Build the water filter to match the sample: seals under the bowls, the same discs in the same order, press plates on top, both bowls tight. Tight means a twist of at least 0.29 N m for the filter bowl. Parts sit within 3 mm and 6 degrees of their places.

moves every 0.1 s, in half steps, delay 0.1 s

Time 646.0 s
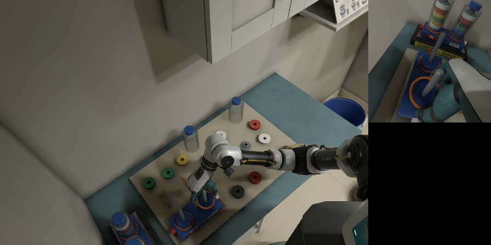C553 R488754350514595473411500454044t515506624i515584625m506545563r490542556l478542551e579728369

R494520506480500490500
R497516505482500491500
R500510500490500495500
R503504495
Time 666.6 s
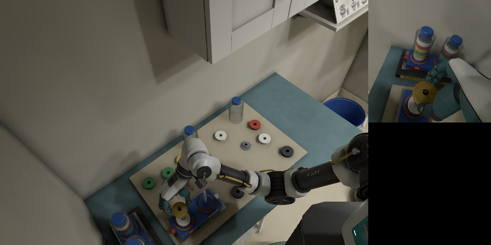C553 R466732334511595471406500466043t516516624i524574625m506574625r490543556l478542551e551726345

R501568497
R501566497
R501556497
R501542497
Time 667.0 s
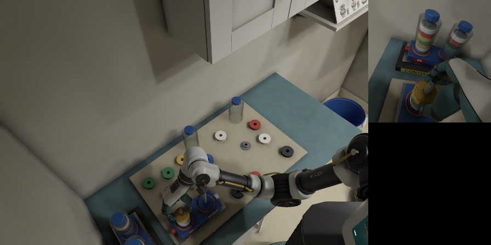C553 R467746335511595471406501466043t516516624i524574625m506574625r490543556l478542551e556728344

R501522497
hold
hold
Rt501512499i500494499m499495499
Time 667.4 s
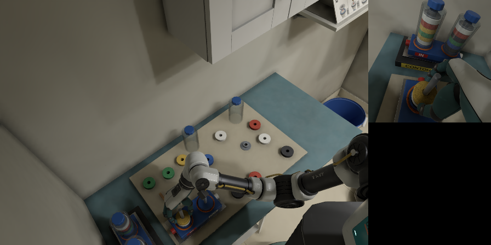C553 R467752335510595471406500466043t516516624i524574625m506574625r490543556l478542551e558729343

Rt500504500i500498500m500498500
Rt500499500i500501500m500501500
R501492497500498500500t500497500i499503500m501504500
R501462497t500495500i500505500m500506500
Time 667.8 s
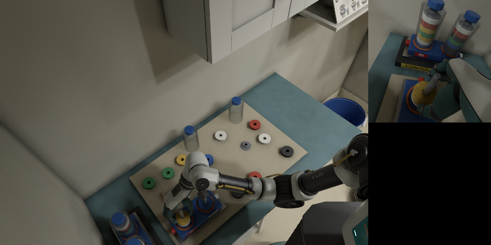C553 R466752334511595471406500466046t515514624i524575626m506575625r490543556l478542551e558729343

R498430501500500500500t500484500i500518500m500518500r500500503l501499504
R488422514500508500500t500487500i500517500r500499504l500499503
R476438529500518500500r500498507l501498506
R461476549500528500500t500498500r500499504l500500503
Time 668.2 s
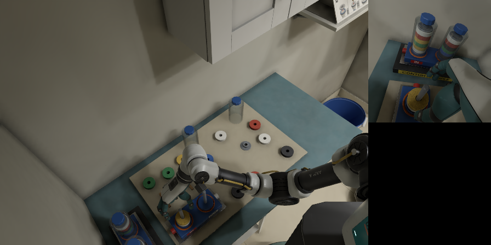C553 R465740337509595471405500469076t515501625i524592626m506592626r490542559l478541554e554727345

R452516560500534500500r500501503l500500503
R450534565500538500500r500500502l500500502
R450536560501538502500t500501500
R455534557503538501500r500500502
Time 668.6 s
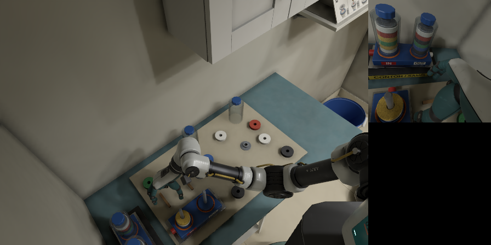C553 R454743349502595469400500494079t515500625i524593626m506593625r490541564l478540558e550724349

R457534554503538501500r500500502l501500501
R454534557501540502500
R454538557501538502500r500499501
R452538560503540501500l500499501
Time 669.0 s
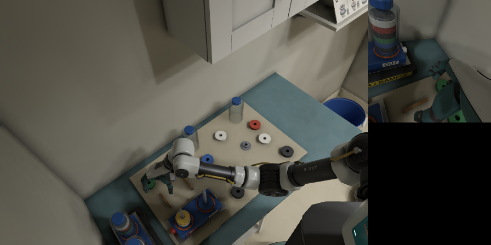C553 R443751361494595469402500521078t515501625i524593626m506593625r490541566l479540559e547721350

R452540560502538499500
R450540559503536501500
R455534555503530501500
R475520532503518501500
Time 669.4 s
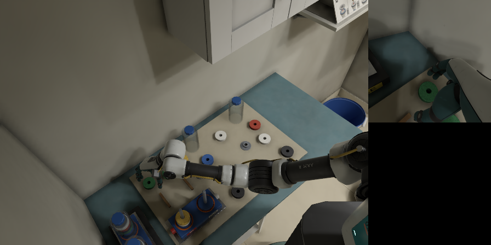C553 R432760374486595472411501545078t515501625i524593626m506593625r490540566l478539560e538715350

hold
hold
R503496497
hold
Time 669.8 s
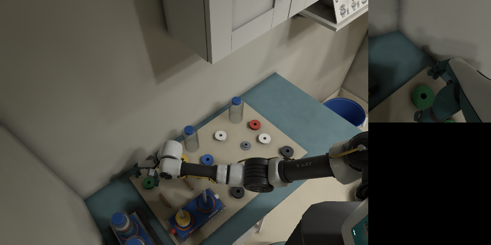C553 R430761377484595473413500550078t515501625i524593626m506593625r490540566l478539560e534711350

hold
R503514497t500511500i500489500m500488500
R503530497
R503532497t500510500i500489500m500488500
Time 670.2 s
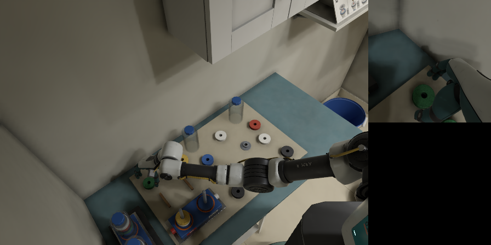C553 R430764377485595473413500550067t515506625i524587626m506587626r490540566l478539560e534711350

R503520497t500510500i500489500m500488500
R504508499t499510500i500489500m500490500
Rt500509500i500495500m500495500
Rt500500499m500499500
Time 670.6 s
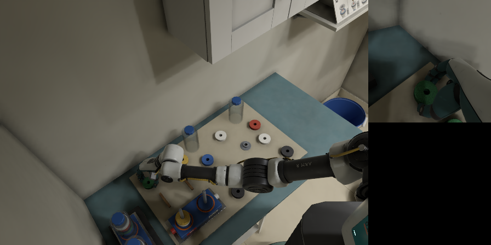C553 R430767377484595474413499550046t515515625i524576626m507576626r490540566l478539560e533710350

R505498496t501505499i499496499m500496499r500500498l501500499
R508466498499496498500t501511498i499493498m499493498r500500497l501500497
R514430498499492498500t501514498i499493499
R532412494500488500500t501516498i500492499m500493498r500500497l501501497
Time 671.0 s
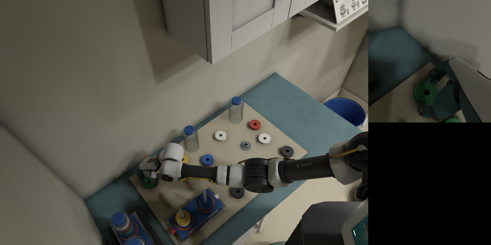C553 R431764377485595473413500548045t515515624i523575625m506575625r490540564l479539558e534711350

R551422483500484500500r500500497l501501497
R567428467500478500500
R574430450500474500500i499492499r500500497l500500498
R576434437499472498500
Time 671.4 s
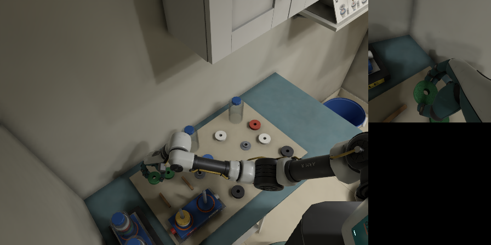C553 R442748373488595472407499537044t516516624i524575625m506575625r490540561l479540555e544718354

R573438428497470499500r500501497l500500498
R567442423497470499500
R566444417499470498500
R559446411499472498500r500501498l500501499
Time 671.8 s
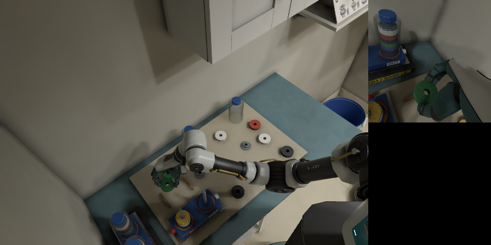C553 R457736358494595470402499518044t516516624i524575626m506575625r490541558l479540553e553725354

R554448407497474499500
R540462409497476499500
R523484415500478500500r500501499l500501499
R509496438500486500500
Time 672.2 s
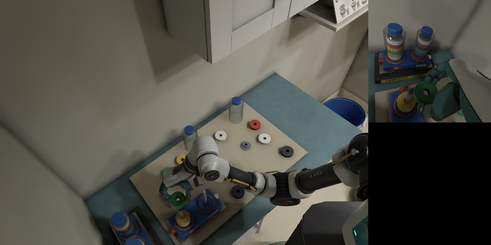C553 R467728340500595469400500500044t516516624i524575626m506575625r490542557l478541552e555728344

R503498470
R502496493499498498500
hold
hold
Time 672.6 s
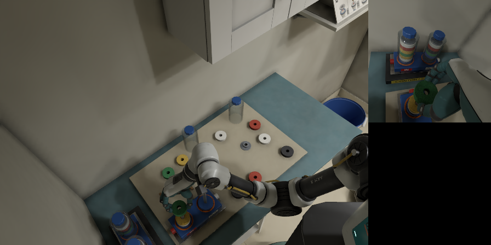C553 R467728335502595469400500496044t516516624i524575626m506575625r490542556l478542551e554728337

R501504497
R501510496
R501516496
R501522497
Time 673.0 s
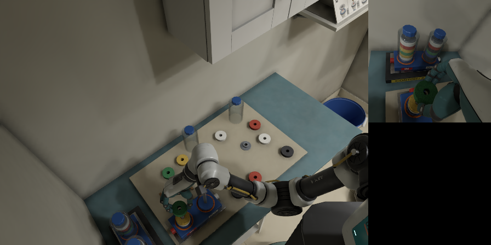C553 R467730335502595469400500496044t516516624i524575626m506575625r490542556l478542551e554728337

R501534497
R501546497
R501550497
R501548497
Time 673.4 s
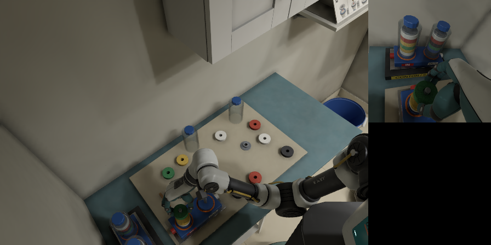C553 R467738334502595469400500495044t516516624i524575626m506574625r490542556l478542551e558730336

R501544497
R501540497
R501522497
R501506497
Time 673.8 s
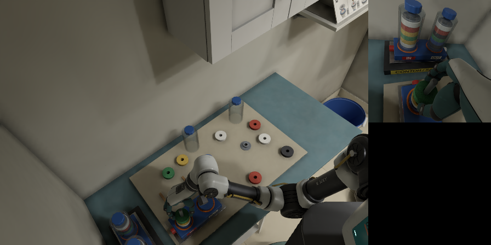C553 R467748334502595469400501495044t516516624i524575626m506575625r490542556l478542551e562732336

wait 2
Rt500508499i499496499m500497499
Rt501500500i500499500m500499500
Rt500498500i500502500m500502500
R502492499t500496500i500504500m500504500
R502462499t500491500i500513500m500512500r500499502l500499501
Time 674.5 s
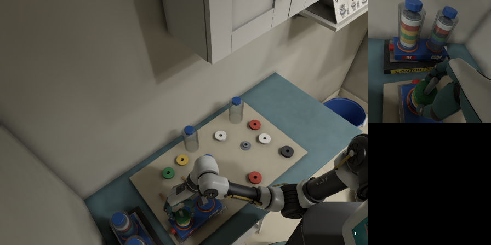C553 R467748334502595469400500496048t516513625i524576626m506576625r490542556l478542551e562732336

R502426499t500485500i500518500m500517500r500497503l501497503
R501402504501504502500t500489500i500514500r500499506l501498505
R506400513500510500500i500506499r500499504
R526422536500514500500t499500500r500500503l500500502
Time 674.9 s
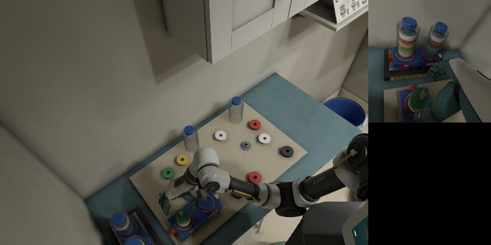C553 R467733335500595469400499498078t516500625i524593626m507592625r490540561l479539555e558730337

R551454559500516500500r500500502l500500502
R573494569500516500500r500500502
R584520565500518500500r500500502
R587538554499520498500r500500502l500500502
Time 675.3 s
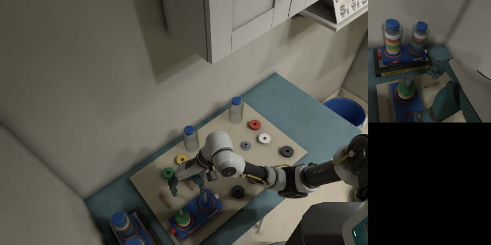C553 R478727348496595470400499510078t515500625i524593625m507593625r490540563l478539557e564730351

R586544543499520498500r500500502
R588548538500518500500
R587550535500518500500l501500501
R588554530500518500500
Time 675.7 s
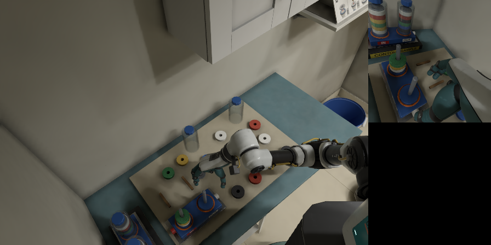C553 R496737358492595470403500524078t515501625i524593625m507593625r490540565l478539559e593726374

R583554523500518500500
R582560511500516500500
R577566504498516501500
R560572497500514500500
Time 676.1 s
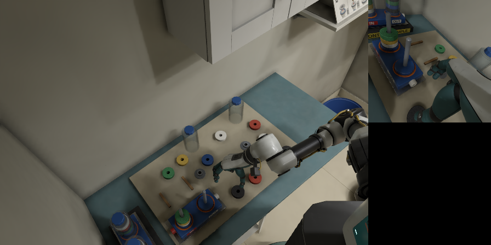C553 R514749363488595471407499536078t515501625i524593625m506593625r490540566l479539559e618708391

R537572490499512498500
R515550489
hold
R497502499502500499500
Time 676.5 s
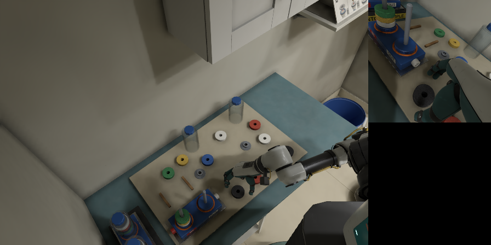C553 R522761362487595472409500542078t515501625i524593625m506593625r490540566l479539559e630715376

hold
hold
R497516499t500508499i500488500m500490500
R496532501t500510499i500486500m500488500
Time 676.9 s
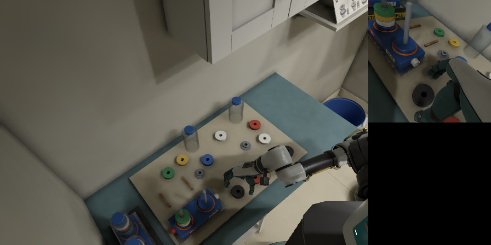C553 R521761363487595472409500542077t515501625i524593625m507593625r490540566l479539559e630715375

R496534499t500511499i500486500m500488500
R497526499t500512500i500488500m500488500
R497512499t500511500i500495500m500489500
Rt500509500i500496500m500495500
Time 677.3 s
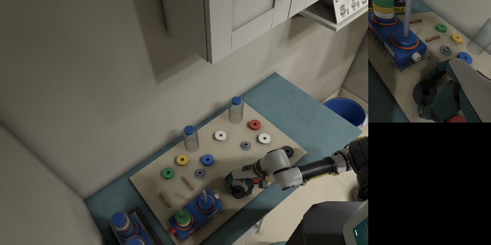C553 R521768363486595472409499542047t515514624i524576625m507578625r490540566l479539559e630719370

Rt500497500i499501500m500495500
R499496498t501503500i499497500m499498500
R499466498t501509499i499494499m499496499r500501498l500500498
R494428496499498498500t501516498i499492499m499495499r500500497
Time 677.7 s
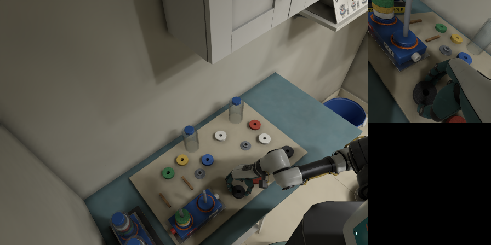C553 R521767363487595472409500542046t515514624i524575625m506575625r490540566l479539559e630719370

R478404490500496500500l501500497
R458398482500494500500t501515498i499492499m500493499r500500497
R442402477500494500500m500493498r500500497l501500497
R432408472500492500500
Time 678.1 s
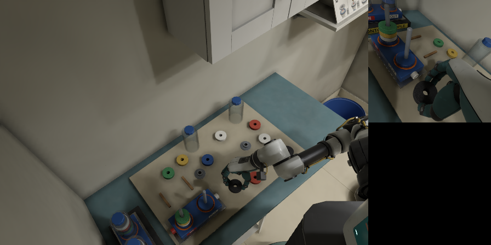C553 R516748361487595472408499539044t515516624i523575625m506574625r491540562l480539556e624711385

R427414469500492500500r499500497l500500498
R422416467500492500500t500515498l500500498
R419420465499492498500r500501497
R419432465499492498500
